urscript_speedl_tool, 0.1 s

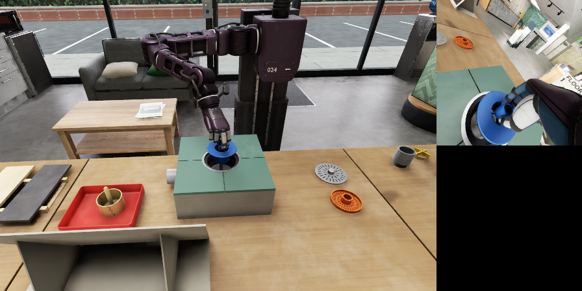R 5 410 596, 0 100 0, 45 0 -89, 14, tips 12 24 104, 21 52 106, 5 50 105, -8 36 47, -18 36 43. Base. Camera 567, -1 57 82, 100 1 0

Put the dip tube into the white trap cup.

speedl(in_tool([-0.003, -0.004, 0.064, 0.00, 0.00, 0.00]), a=5)
rq_move(254)
set_thumb([0.000, 0.000, 0.000])
set_index([0.001, -0.012, -0.004])
set_middle([0.000, 0.000, 0.000])
set_ring([0.000, 0.000, 0.000])
set_little([0.000, 0.000, 0.000])
set_base([0.000, 0.000, 0.00])
